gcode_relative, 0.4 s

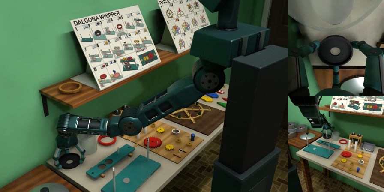R 532 351 817, 0 0 -100, -95 31 0, 93, tips 0 -57 152, 46 27 152, -47 27 152. Base. Camera -525 797 1698, 68 -57 -45, -64 -77 0

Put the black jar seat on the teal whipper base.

G91 G1 X-2.0 Y-1.5 Z8.3 A0.0 B0.0 C0.0 S76.2
M100 (thumb) 0.0 7.9 -1.0
M100 (index) -8.3 -5.2 -2.5
M100 (middle) 9.3 -5.2 -2.5
